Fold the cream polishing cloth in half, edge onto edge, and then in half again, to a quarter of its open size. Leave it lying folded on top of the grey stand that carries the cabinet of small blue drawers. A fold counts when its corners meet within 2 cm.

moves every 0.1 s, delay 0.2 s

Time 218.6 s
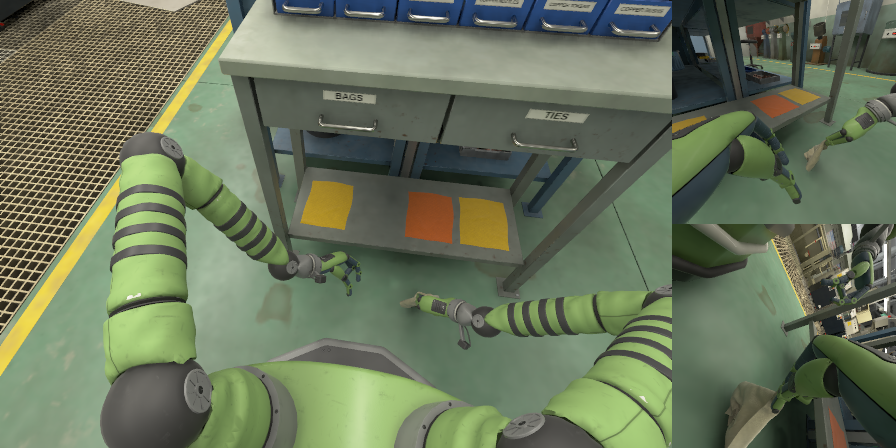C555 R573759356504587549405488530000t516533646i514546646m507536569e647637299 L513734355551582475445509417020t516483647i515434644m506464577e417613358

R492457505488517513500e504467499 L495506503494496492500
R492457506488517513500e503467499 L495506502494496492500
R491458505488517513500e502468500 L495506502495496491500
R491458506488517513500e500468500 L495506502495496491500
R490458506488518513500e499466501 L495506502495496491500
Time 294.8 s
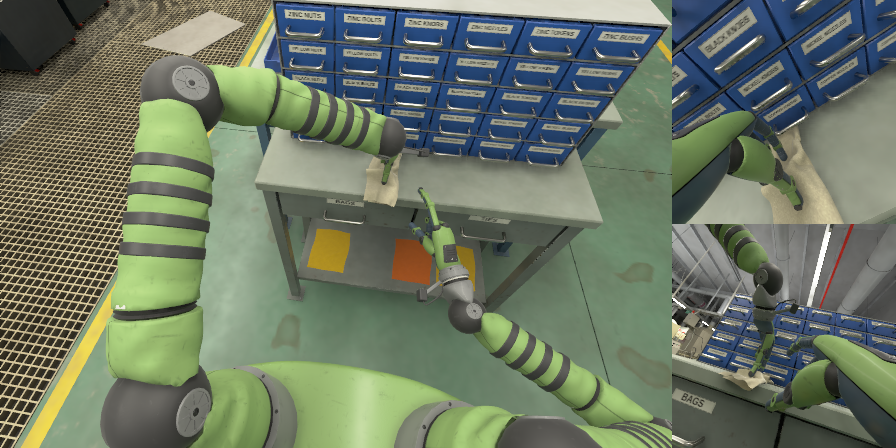C555 R547676377471545584507413549033t522532650i525631636m505530568e636679257 L530668417502599511485511402032t516492646i515426644m507465574e443570356

L500503502503500500500t499516497i500484500m500500503
Lt499514498i500486500m500500503
Rt500502499 L499500500i500492500m500501504
Rt500502499
Rt500502499 L498498499
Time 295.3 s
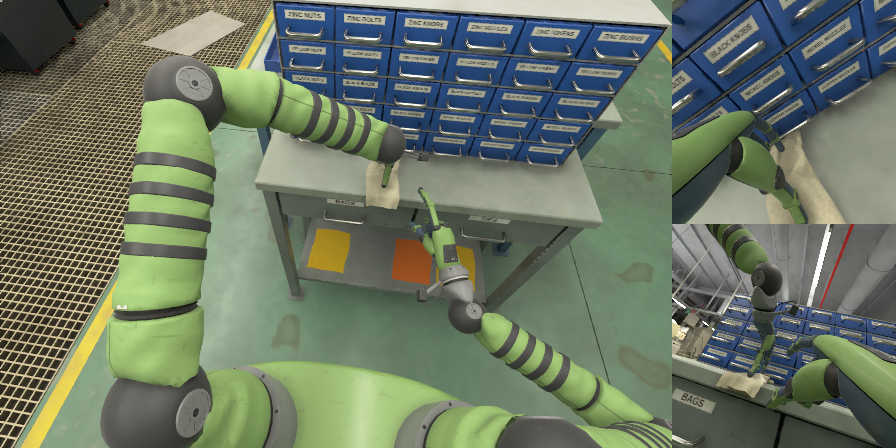C555 R547676377471546584507413549032t523534649i525631636m505530568e636679257 L530669418502599515485515402061t515512643i515406644m507467580e444571356

R495503499501500500500t500504499e500499506 L493488495500500499500
R490508500502501499500t501506499e499500512 L485477490500501497500
R484512500503501499500t501507499e495504516 L474470486500502493500
R481514502504501499500t501507499e493505520 L463470482500502489500
R480515503504501499500t501506499e494503525 L451475481500503485500
